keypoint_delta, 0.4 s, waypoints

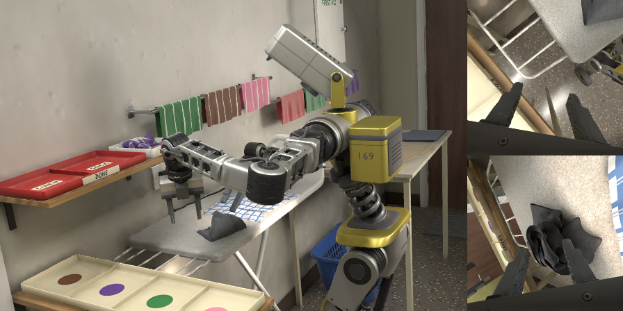R -73 559 1640, -50 67 -55, 45 74 49, 46. L -179 483 1352, -2 98 21, 99 -1 14, 60. Base. Camera 1513, -2 24 97, 99 10 0

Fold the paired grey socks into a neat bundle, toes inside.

R496505495500499500500499500 L500500500 B500500500
